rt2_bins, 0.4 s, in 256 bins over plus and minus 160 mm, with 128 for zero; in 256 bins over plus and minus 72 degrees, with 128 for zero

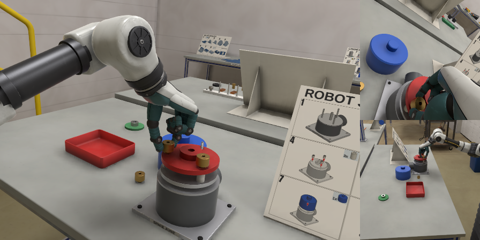R 496 -582 152, 1 0 -100, 97 -25 1, 9, tips 16 29 124, 16 62 125, 7 44 69, -10 40 61, -21 40 55. Base. Camera 79 -900 387, 77 54 -33, 60 -80 8

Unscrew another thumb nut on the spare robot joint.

0 128 128 128 128 129 149 255 127 127 129 127 128 128 128 128 124 128 129 125 128 128 126 128 128 128
